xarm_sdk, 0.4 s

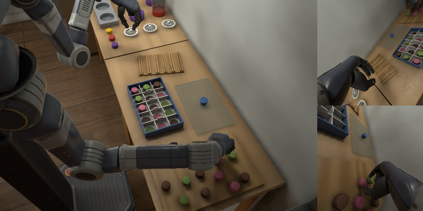R 557 -250 57, 29 -16 -94, 62 78 7, 18, tips 15 24 124, 15 71 126, 6 43 74, -10 40 66, -21 39 59. L 399 325 212, 0 0 -100, -94 33 0, 13, tips 15 -33 124, 24 -61 126, 6 -61 126, -10 -40 66, -22 -39 59. Base. Camera 249 -578 852, 18 59 -79, 96 -29 0
right.set_servo_cartesian([557.0, -250.1, 57.1, 176.1, 19.0, 140.0])
right.set_gripper_position(160)
right.move_thumb(15.1, 23.8, 124.1)
right.move_index(15.2, 70.6, 125.7)
right.move_middle(6.4, 43.0, 74.1)
right.move_ring(-9.7, 40.0, 66.0)
right.move_little(-21.5, 39.2, 59.5)
left.set_servo_cartesian([399.1, 324.6, 211.5, 179.9, -0.1, -109.5])
left.set_gripper_position(116)
left.move_thumb(15.2, -32.9, 124.1)
left.move_index(24.1, -60.9, 125.6)
left.move_middle(6.5, -61.1, 125.6)
left.move_ring(-9.7, -40.4, 66.0)
left.move_little(-21.7, -39.2, 59.2)
base.move(0.0, 0.0, 0.0)

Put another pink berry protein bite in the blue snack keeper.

right.set_servo_cartesian([557.4, -250.9, 44.5, 176.0, 19.0, 140.0])
right.set_gripper_position(180)
right.move_thumb(15.1, 21.8, 124.1)
right.move_index(15.2, 71.6, 124.7)
right.move_middle(6.4, 43.1, 74.3)
right.move_ring(-9.7, 40.0, 66.2)
right.move_little(-21.3, 39.2, 59.5)
left.set_servo_cartesian([399.2, 324.5, 211.5, 179.9, -0.1, -109.5])
left.set_gripper_position(117)
left.move_thumb(15.3, -33.3, 124.1)
left.move_index(24.1, -60.2, 125.6)
left.move_middle(6.5, -60.8, 125.1)
left.move_ring(-9.7, -40.4, 65.6)
left.move_little(-21.5, -39.3, 58.8)
base.move(0.1, 0.0, 0.0)
